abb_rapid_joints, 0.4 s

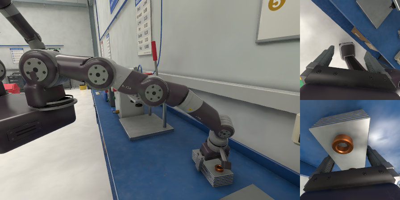R joints 64 97 2 29 25 55 -113, 368 -649 25, 32 15 -94, -55 83 -6, 94. L joints 20 10 -6 131 28 45 126, 374 223 391, 18 -29 -94, -26 -94 23, 94. Torso joints 928. Camera -249 -650 465, 89 39 -25, 39 -92 -4
T_ROB_R: MoveAbsJ [64.2,96.9,2.0,28.5,25.2,54.9,-113.3], vmax, fine, tool0;
T_ROB_R: g_MoveTo 94.0;
T_ROB_L: MoveAbsJ [20.0,9.9,-6.5,130.5,27.7,45.3,126.4], vmax, fine, tool0;
T_ROB_L: g_MoveTo 94.0;
Set_torso [927.7];

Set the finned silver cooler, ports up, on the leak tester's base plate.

T_ROB_R: MoveAbsJ [64.3,98.5,0.7,27.1,24.8,56.0,-112.7], vmax, fine, tool0;
T_ROB_R: g_MoveTo 74.7;
T_ROB_L: MoveAbsJ [19.9,9.9,-6.4,130.5,27.6,45.3,126.6], vmax, fine, tool0;
